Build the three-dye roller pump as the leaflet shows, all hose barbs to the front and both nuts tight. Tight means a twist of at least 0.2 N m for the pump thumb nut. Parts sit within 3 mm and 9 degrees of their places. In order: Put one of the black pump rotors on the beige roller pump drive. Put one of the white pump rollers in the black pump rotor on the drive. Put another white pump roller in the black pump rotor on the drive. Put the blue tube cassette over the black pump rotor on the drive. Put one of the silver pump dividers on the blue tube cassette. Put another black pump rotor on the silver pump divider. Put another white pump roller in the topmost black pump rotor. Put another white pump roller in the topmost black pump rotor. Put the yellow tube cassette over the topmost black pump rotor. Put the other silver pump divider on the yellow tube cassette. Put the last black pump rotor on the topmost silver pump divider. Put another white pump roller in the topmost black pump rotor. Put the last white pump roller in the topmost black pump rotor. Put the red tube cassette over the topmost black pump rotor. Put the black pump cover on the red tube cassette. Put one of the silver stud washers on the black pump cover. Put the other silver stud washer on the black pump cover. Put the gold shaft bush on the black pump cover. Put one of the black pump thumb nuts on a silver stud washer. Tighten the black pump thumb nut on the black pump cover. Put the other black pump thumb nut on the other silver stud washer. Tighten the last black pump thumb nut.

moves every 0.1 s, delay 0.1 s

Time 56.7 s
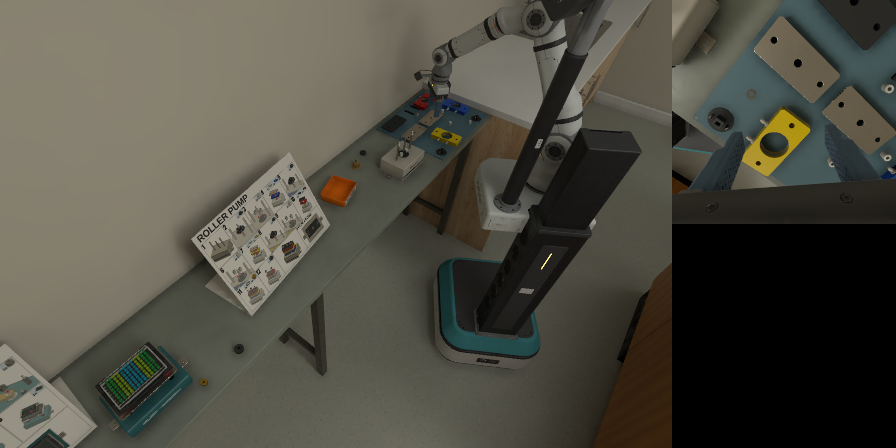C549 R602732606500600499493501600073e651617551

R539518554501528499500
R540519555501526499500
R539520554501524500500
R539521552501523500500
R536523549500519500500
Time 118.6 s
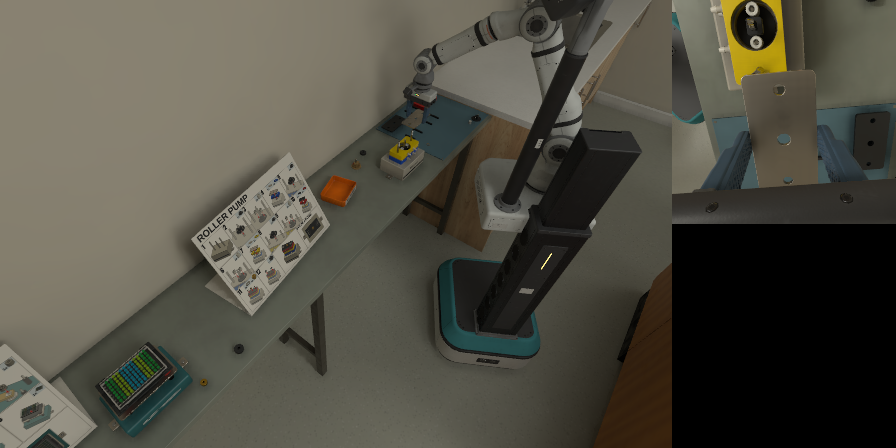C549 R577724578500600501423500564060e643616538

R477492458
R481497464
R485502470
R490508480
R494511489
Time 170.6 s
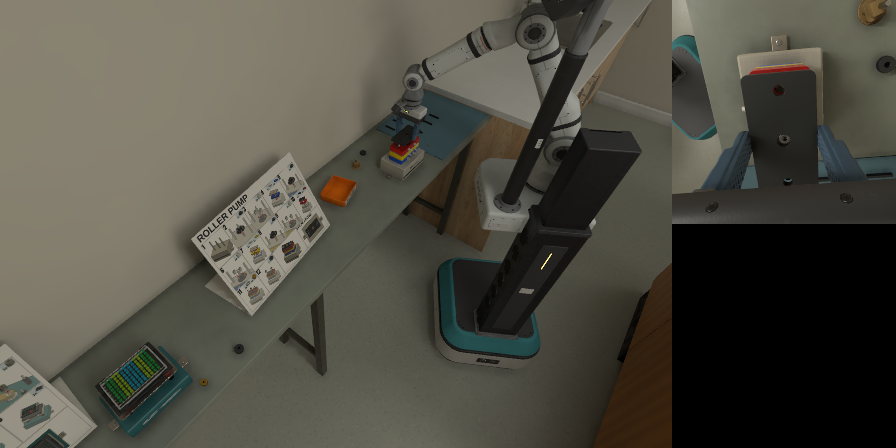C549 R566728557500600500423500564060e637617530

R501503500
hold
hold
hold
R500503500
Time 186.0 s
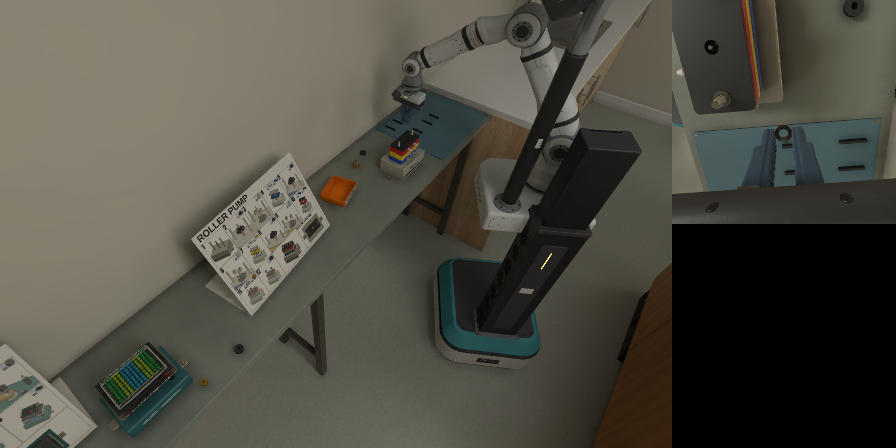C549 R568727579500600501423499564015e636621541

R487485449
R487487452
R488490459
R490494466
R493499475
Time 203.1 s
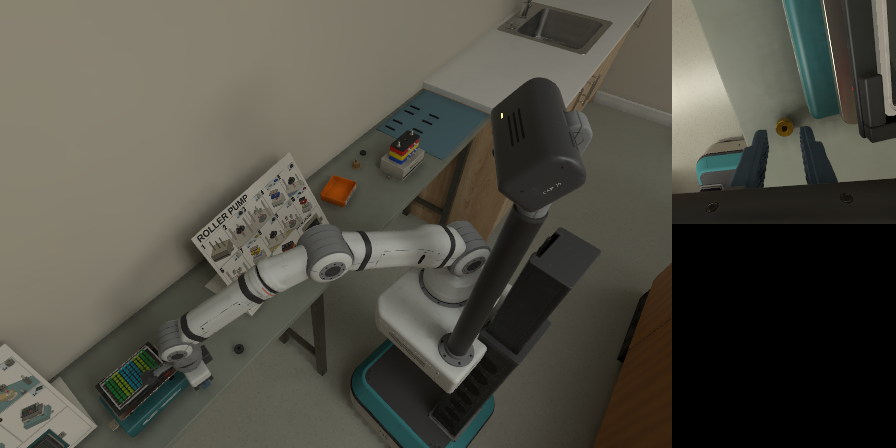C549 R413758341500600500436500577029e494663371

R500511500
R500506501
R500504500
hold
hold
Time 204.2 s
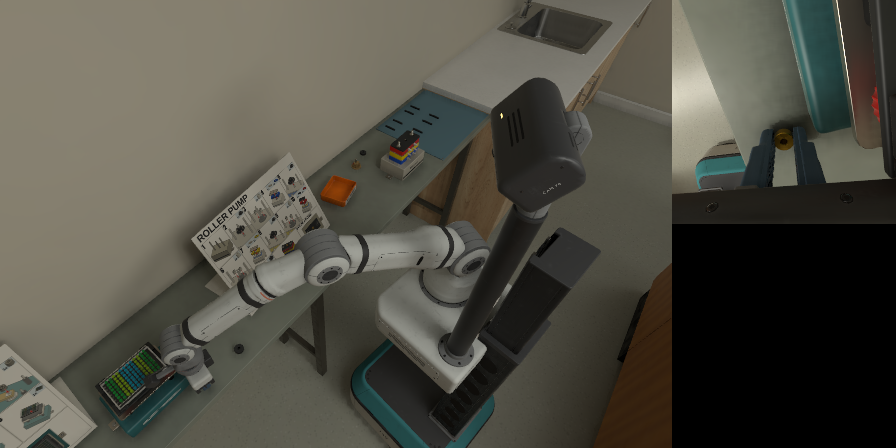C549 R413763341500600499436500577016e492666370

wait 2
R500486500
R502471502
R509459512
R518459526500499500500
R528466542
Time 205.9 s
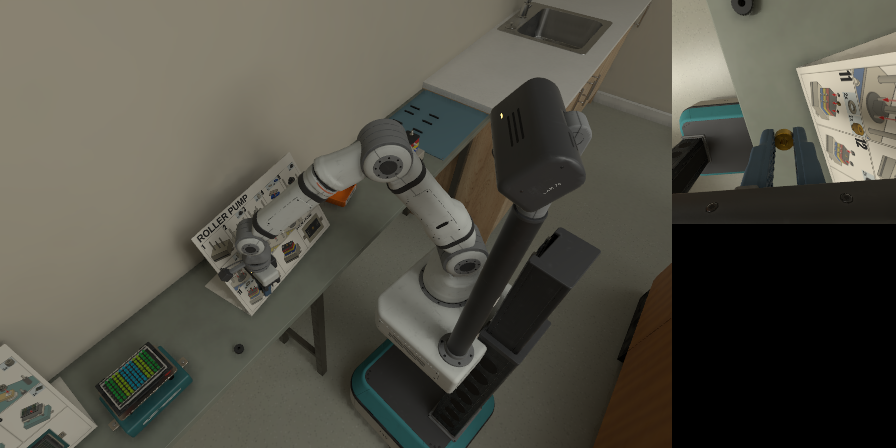C549 R453736397500600499432500574016e525619401

R541491559
R540491559500498499500
R540492559
R541492560501498500500
R541492560
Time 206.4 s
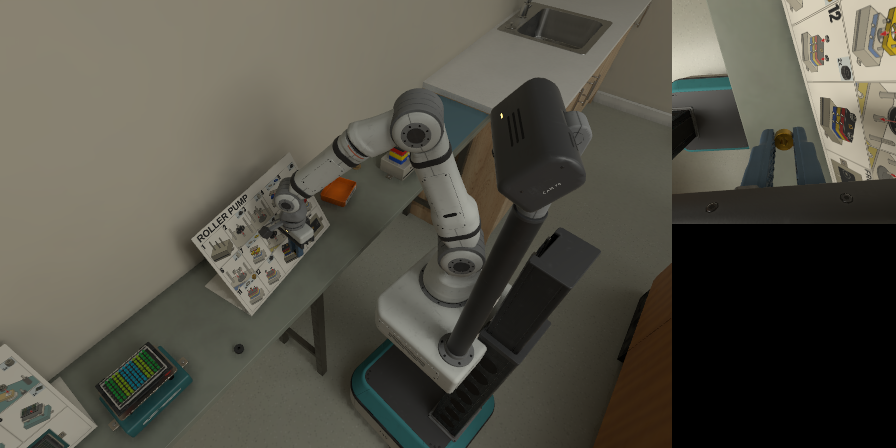C549 R474731426500600499430501572016e541611412

R541492560501498499500
R541493560
R540493560501498499500
R541494560
R541493560501498499500
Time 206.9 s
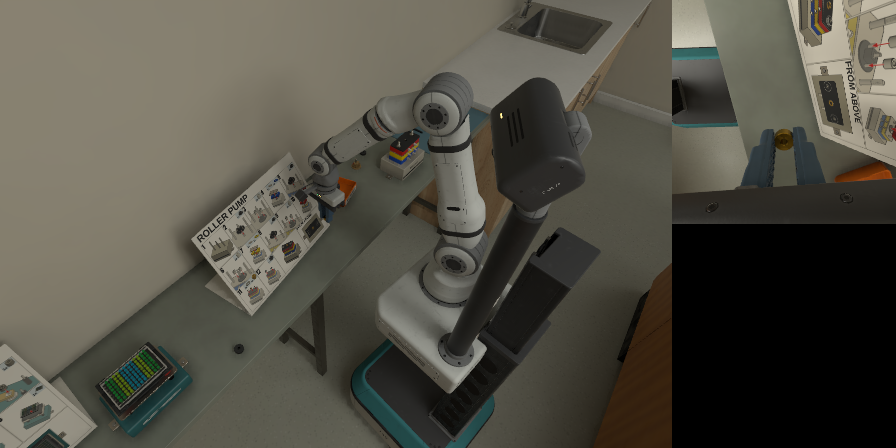C549 R495728456500600499428500570016e553607420

R541494560501498499500
R541494560
R541494561501498500500
R541494561
R541495561500498499500
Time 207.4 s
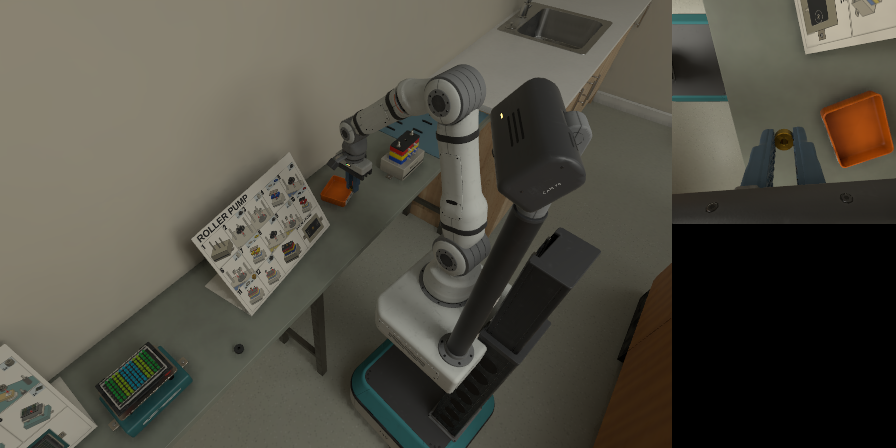C549 R516724485499600500426500567016e560607429

R541496561
R541496561
R542496561501499499500
R542496561
R541497561501499500500
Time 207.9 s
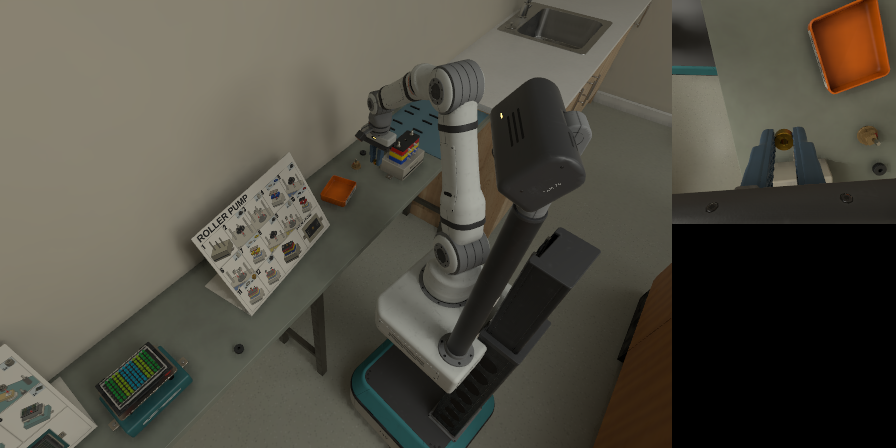C549 R537722515500600499425500566016e564612444

R541498560501499500500
R540498558
R537499554500499499500
R532501547
R527503539
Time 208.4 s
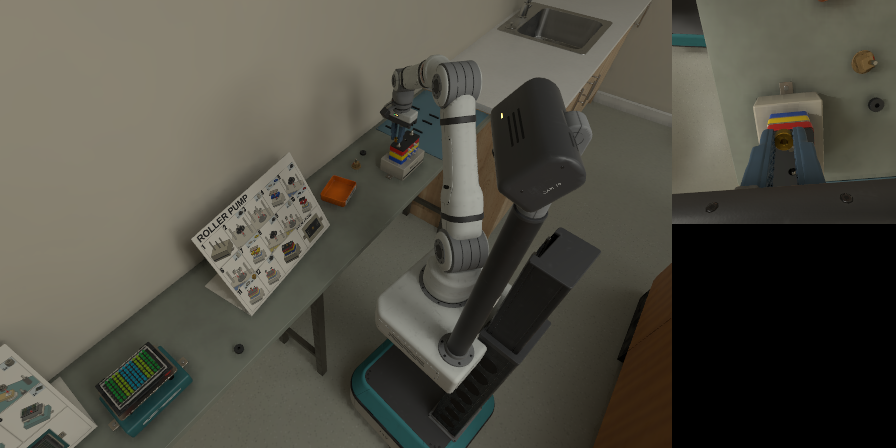C549 R557721543500600499424500564016e570621462

R520504529
R513504519
R506503510
hold
hold
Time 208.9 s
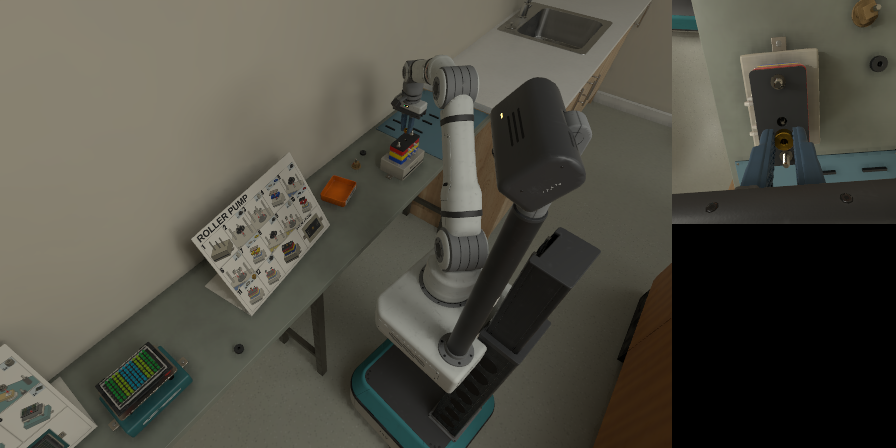C549 R566722557500600499423501564016e573629472

hold
R501500499
R501502498
R501506498
R500510499
R500511500
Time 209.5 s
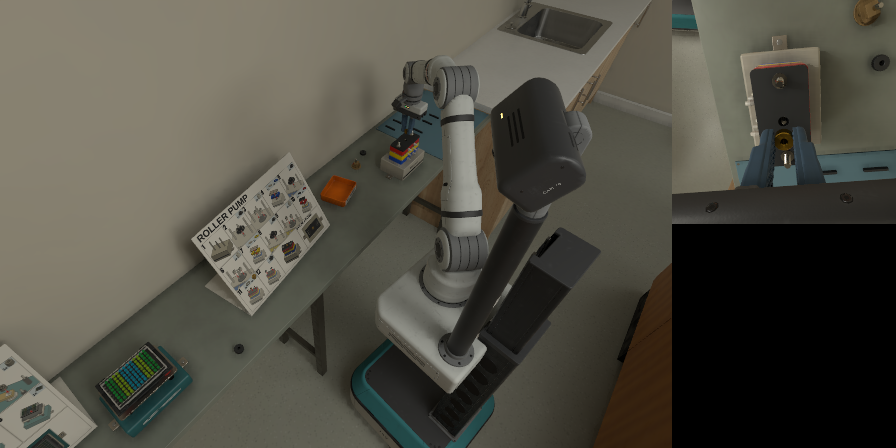C549 R567723556500600500423500564016e574629472

R500509500
R500507500
R500507500
R500506500
R500505499
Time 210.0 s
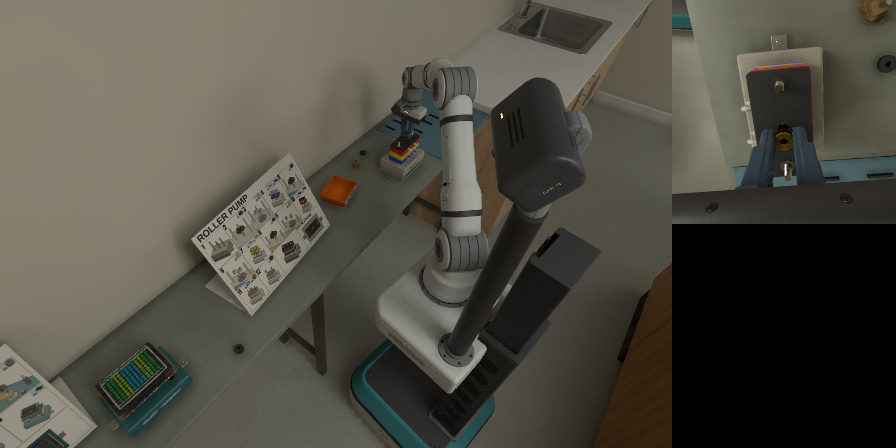C549 R567728557500600500423500564016e573630473

R500504499
R500504500
R500503500
R501502500
R501502500
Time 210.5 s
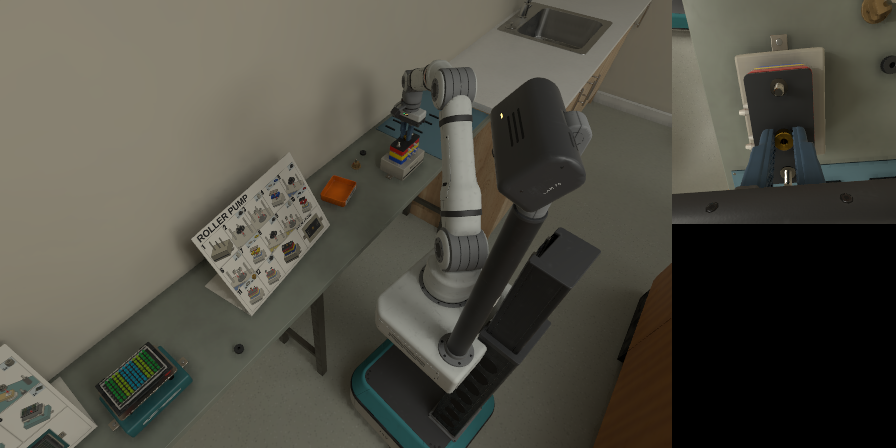C549 R567730556500600500423500564016e573631474

R501502500
R500503500
R500503499
hold
hold
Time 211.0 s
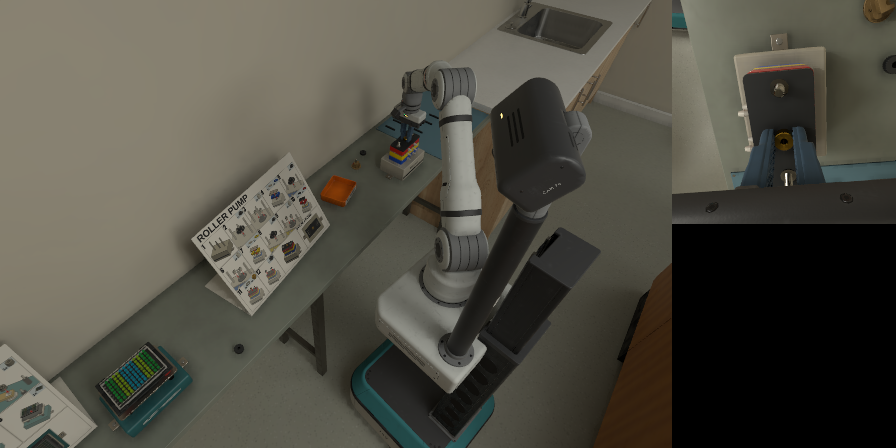C549 R567732556500600500423500564016e573632475

hold
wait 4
R500499500500500500515
R500499500500500500509
hold
hold
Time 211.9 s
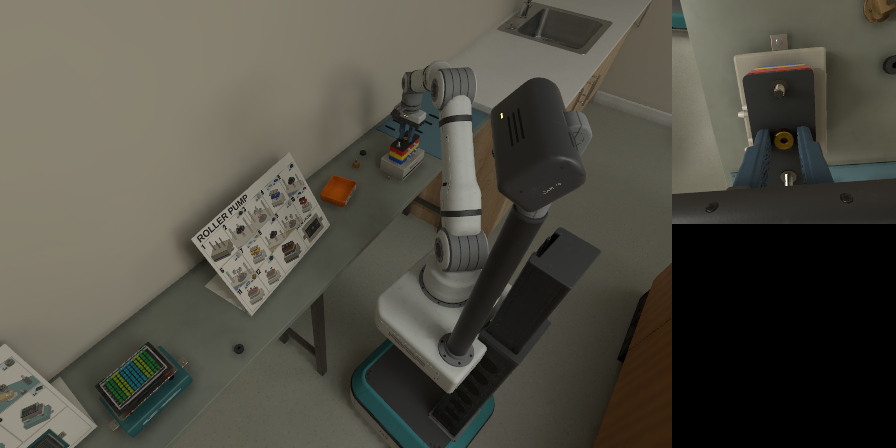C549 R567732556500600500423500564028e573631474

hold
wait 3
R499489500500497500513
R496479502500492500500
R487482506501480500500
R479496510500469500500
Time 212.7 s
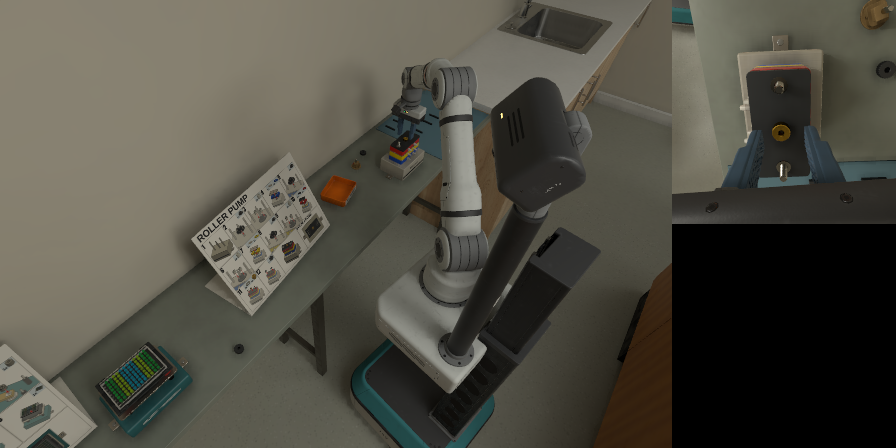C549 R566726557500600500419500558038e573630473

R476506512500461500500
R478508511500459500500
R481508509500459500500
R482509508500459500500
R483510509500459500500
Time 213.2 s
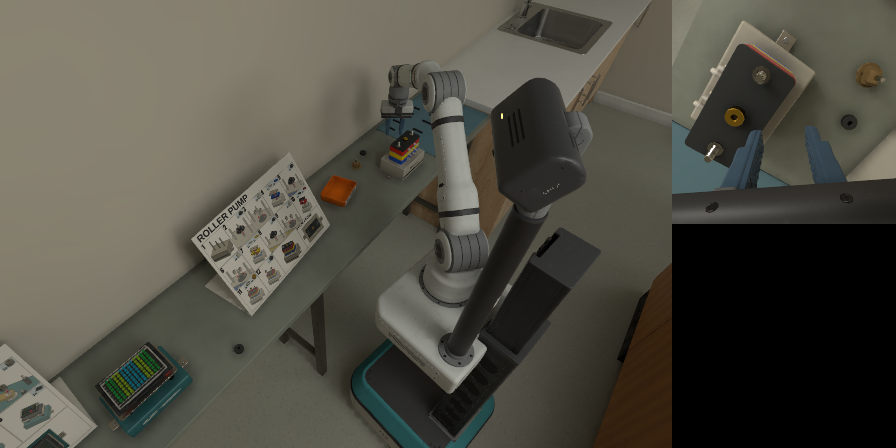C549 R555729562500600500400500493038e568635477

R484510508500459500500
R484509507500459500500
R484509507500459500500
R485510507500459500500
R486511507500458500500
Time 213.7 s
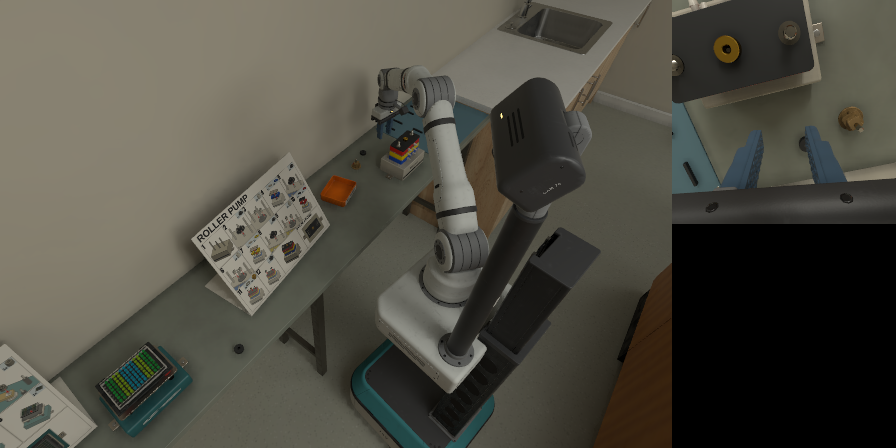C549 R546734566500600500430500429038e564641482

R486511507500458500500
R486511507500459500500
R486512506500459500500
R486513506500459500500
R485514507500459500500
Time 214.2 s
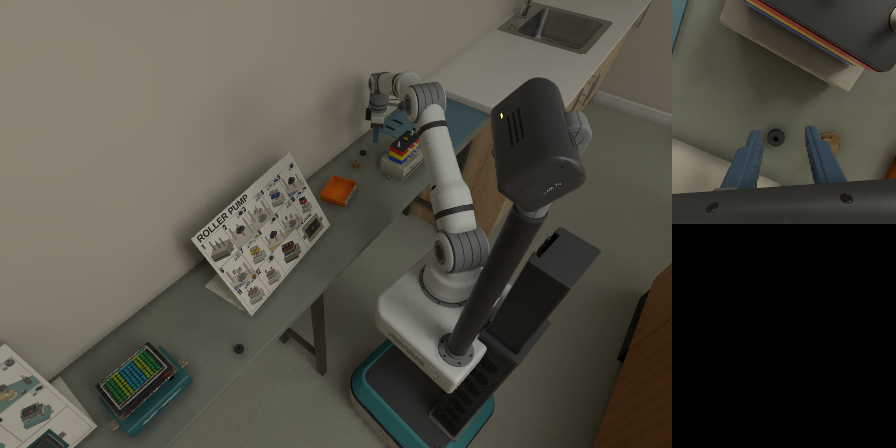C549 R539740570500600500496500400038e560648486

R485515507500459500500
R486517507500460500500
R486518507501462500500
R487518506501467501500
R490519504500473501500
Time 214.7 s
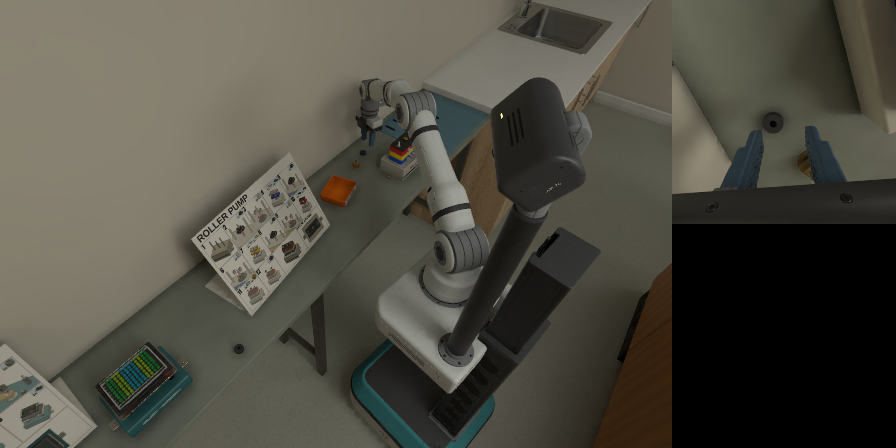C549 R532749574500600500561500421038e555657490

R494518503500483500500
R496517502500491500500
R498510501
hold
R500500500
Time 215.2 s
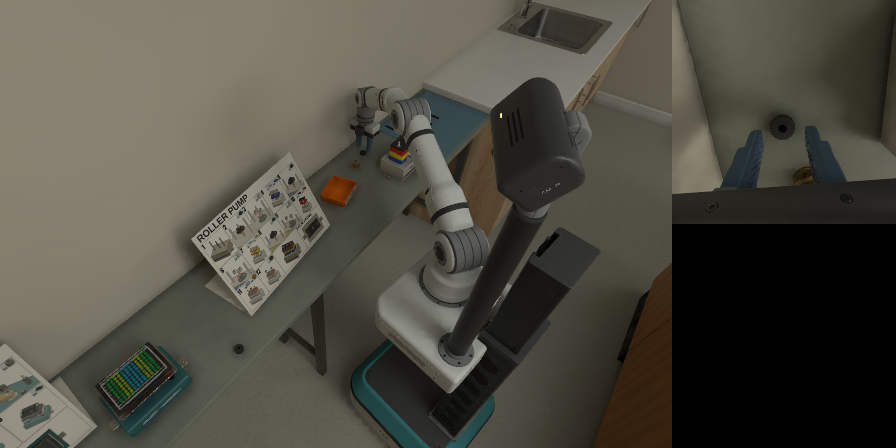C549 R529756575500600500577500436038e553663492

hold
hold
hold
R500504500
R499510500
R499513500
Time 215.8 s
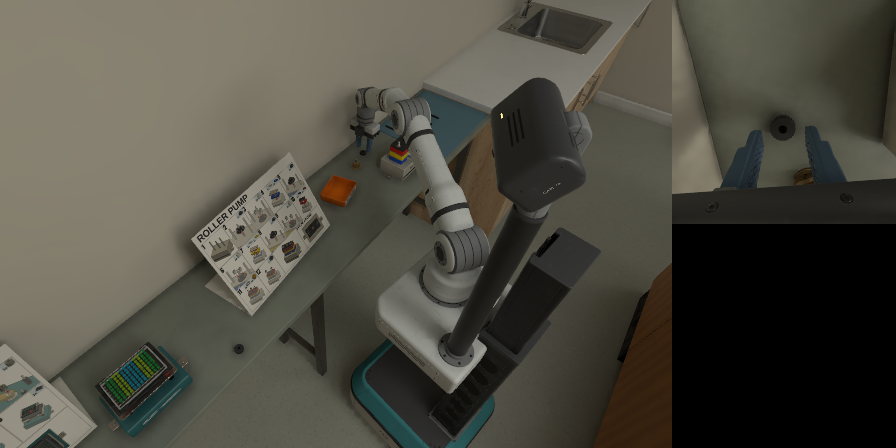C549 R529757575500600500577500436038e553664492

R499512500
R500509500
R500508500
R500506500
R500505500
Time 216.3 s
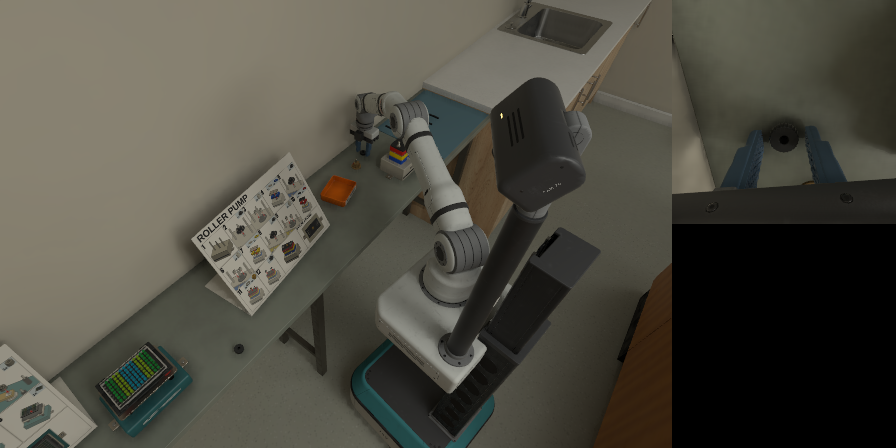C549 R529763575500600500577500436038e553667494

hold
hold
R500499500500500500474
hold
hold
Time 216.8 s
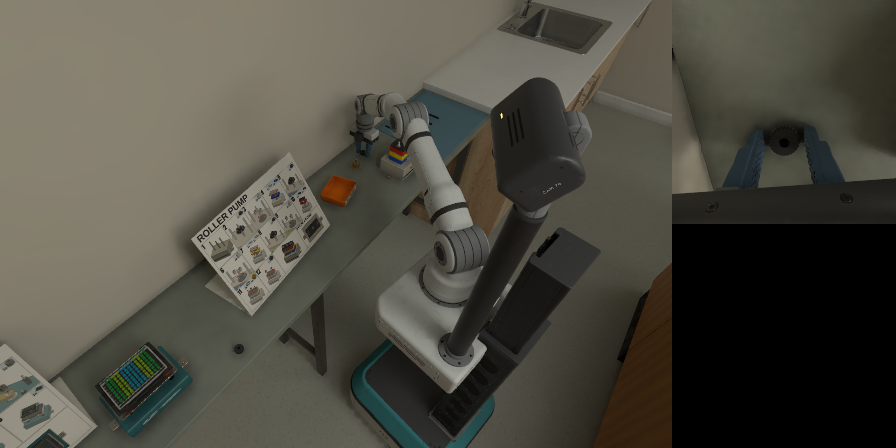C549 R529763575500600500577500436031e553668494

hold
hold
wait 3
R502489499500499500500
R504476499500498500500
R512464498500495500500
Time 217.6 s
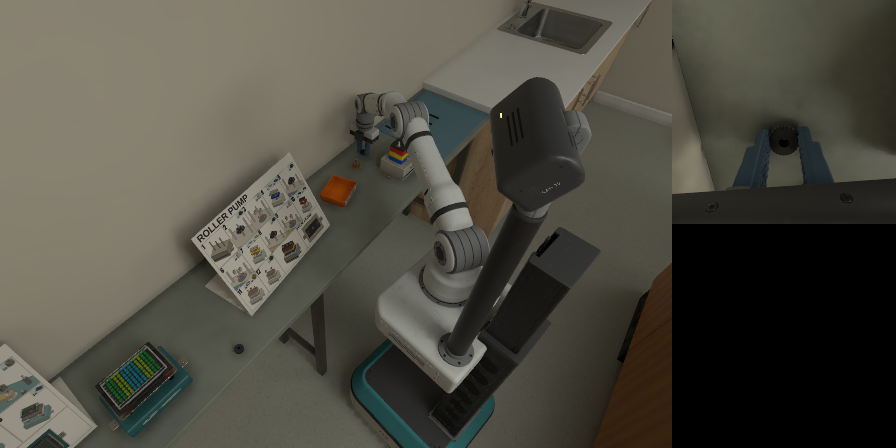C549 R529761575500600500577500436025e553667494

R520459496500492500500
R529458494500489500500
R534459492500487500500
R538461492500486499500
R539463492499486499500
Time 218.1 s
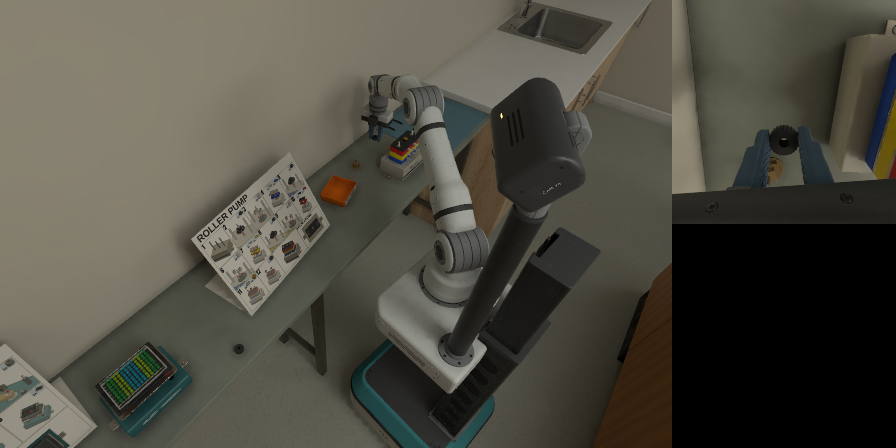C549 R542741572499600501587501451025e560652488

R541464492499485500500
R541466491500486500500
R541468491500487500500
R538472492500490499500
R533478494499492500500
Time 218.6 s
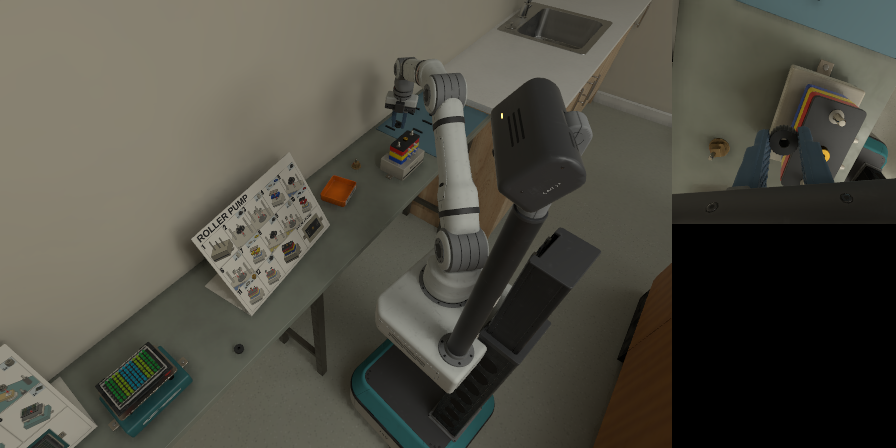C549 R562724568500600500596501473025e570638480

R528482494499495500500
R522488495500497500500
R516493496
R509497498
hold
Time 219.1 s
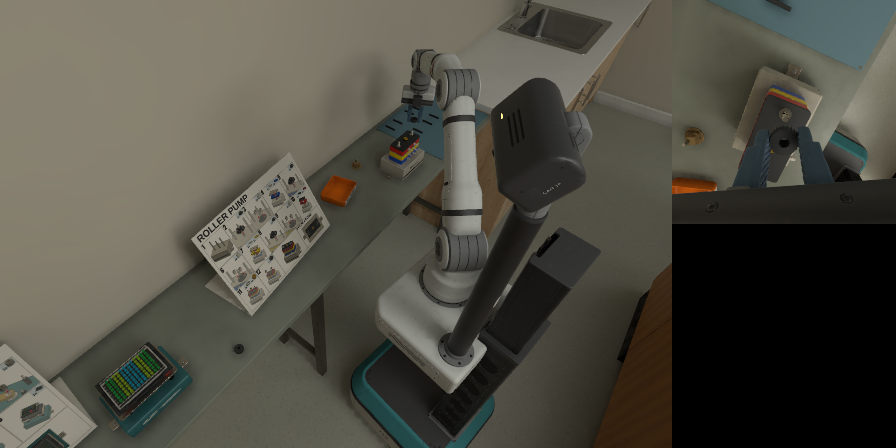C549 R574717565500600500598501480025e577633476

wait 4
R499500500
hold
hold
hold
R500507500
R500514500
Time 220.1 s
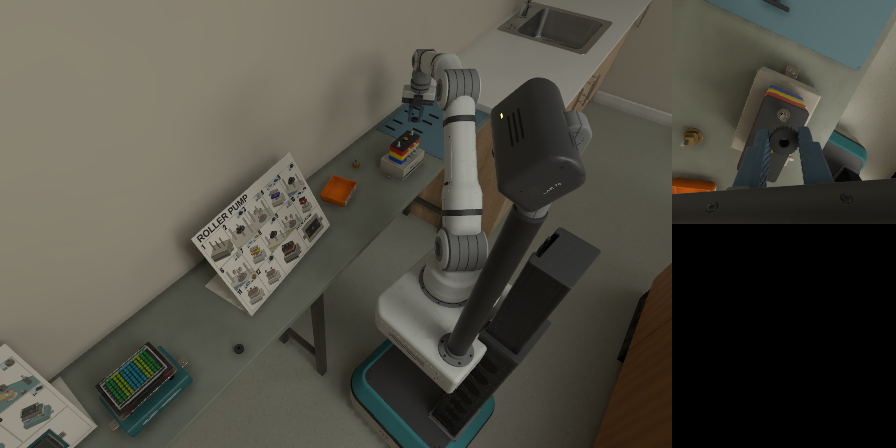C549 R574717565500600500598500479025e577633476

R500517500
R500515500
R500512500
R500510500
R500507500
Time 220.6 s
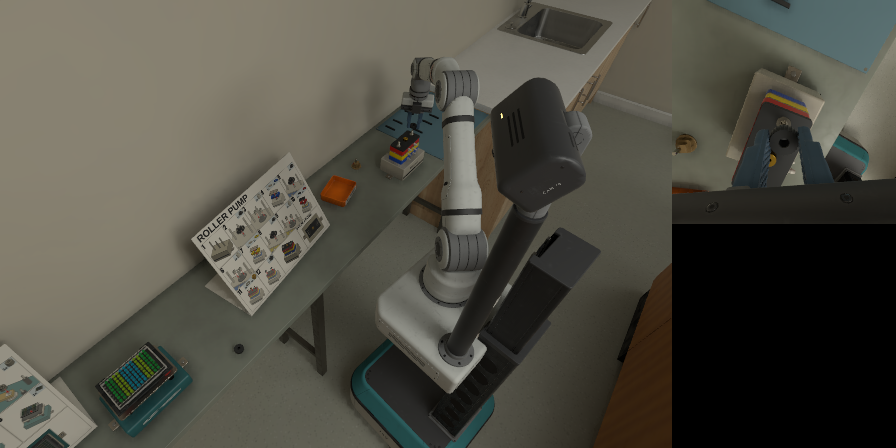C549 R574724565500600500598500479025e577635478

R500505499
R500504500
R500505500
R500506500
R500506499
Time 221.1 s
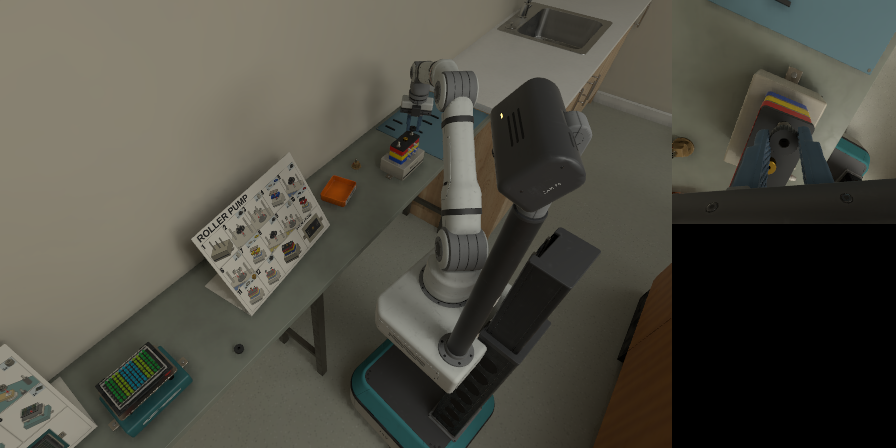C549 R574727565500600500598500479025e577636479

R500505499
R500504500
R500503500
R500503500
hold
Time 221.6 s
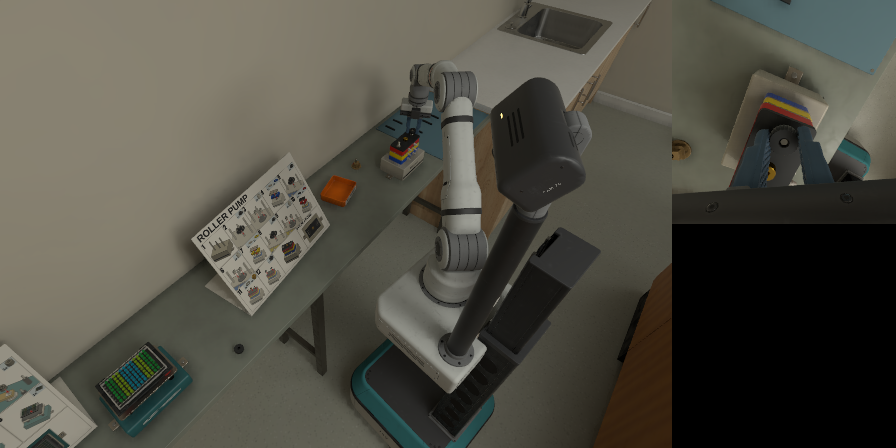C549 R574730565500600500598500479025e577637479

R500501500
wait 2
R500501500500523500500
R500501500500546500500
R500501500500559500500
R500501500500560500500
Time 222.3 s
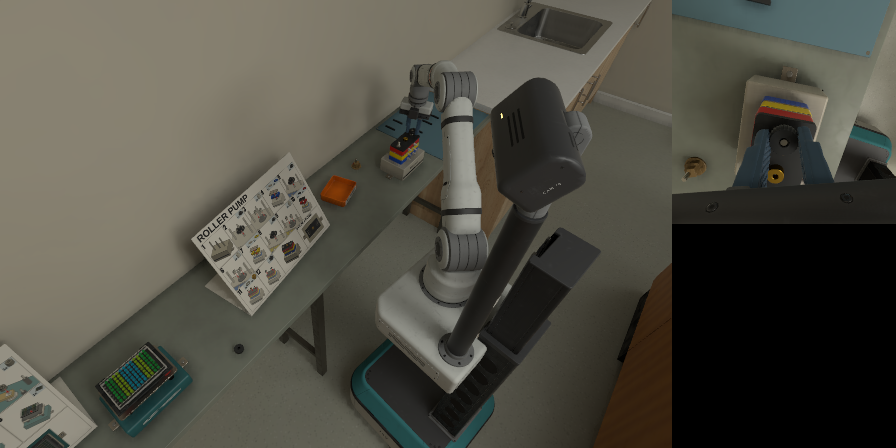C549 R574730565500600500587500452025e577637480

R500501500500560500500
R500501500500560500500
R500501500500560500500
R500501500500560500500
R500501500500559500500
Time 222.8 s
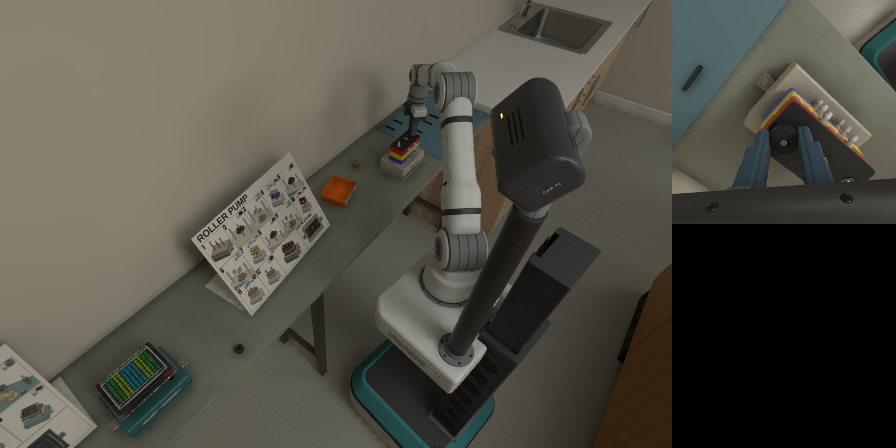C549 R574730565500600500501500400025e577637480

R500501500500559500500
R500501500501559500500
R500501499501560500500
R500500499500560500500
R500500499500559500500
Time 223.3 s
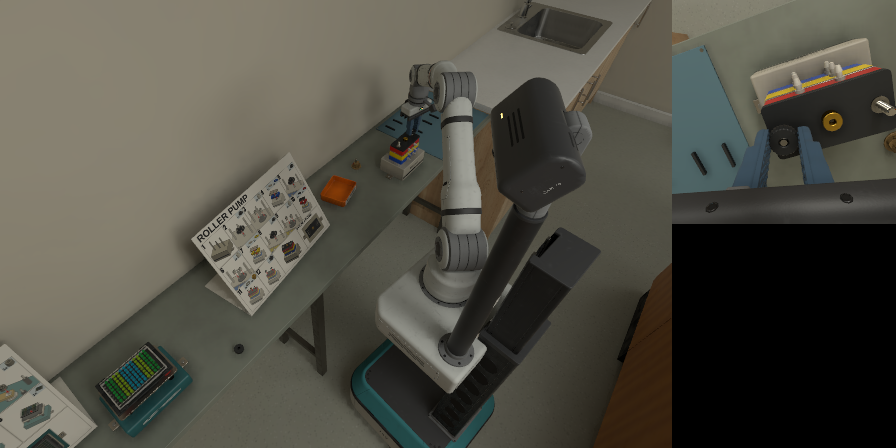C549 R574730566500600500414500448025e577637480

R500500499500559500500
R500500499500559501500
R500500499500560501500
R500500499500560500500
R500500499500559500500
